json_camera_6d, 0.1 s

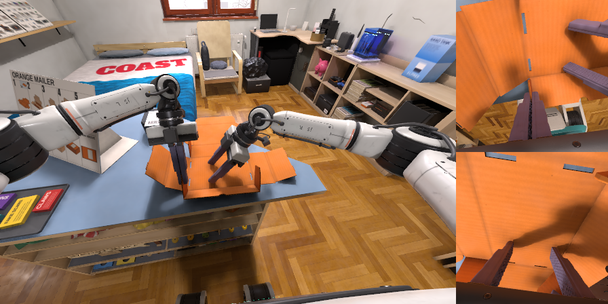R -56 65 559, -57 61 55, 10 72 -69, 70. L -136 83 476, 11 96 27, 99 -13 7, 2. Base. Head -6 46. Camera 466, 0 -70 -72
{"right": {"position": [-0.056, 0.065, 0.559], "rotation": [0.815, 0.336, 0.471, 0.105, 0.715, -0.691], "gripper": 0.070}, "left": {"position": [-0.136, 0.083, 0.476], "rotation": [-0.102, -0.261, 0.960, 0.989, -0.128, 0.070], "gripper": 0.002}, "base": [0.000, 0.000, 0.000], "head": [-0.105, 0.804]}

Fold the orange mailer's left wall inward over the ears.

{"right": {"position": [-0.055, 0.078, 0.572], "rotation": [0.826, 0.325, 0.461, 0.106, 0.713, -0.693], "gripper": 0.070}, "left": {"position": [-0.140, 0.073, 0.496], "rotation": [-0.123, -0.261, 0.957, 0.987, -0.131, 0.091], "gripper": 0.003}, "base": [0.000, 0.000, 0.000], "head": [-0.105, 0.804]}
